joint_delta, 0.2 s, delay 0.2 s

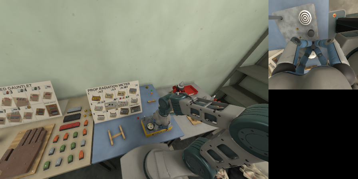R joints 100 -116 -8 138 0 51 -111, 263 -100 107, 0 0 -100, -59 81 0, 16, tips 0 -19 156, 19 0 157, 0 17 157, -17 0 157. Torso joints 591. Base. Camera 21 142 724, 71 -19 -68, -25 -97 0

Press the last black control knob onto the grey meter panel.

R496501515516500468504485t500506497i488498494m501489495r511498495 B500500500
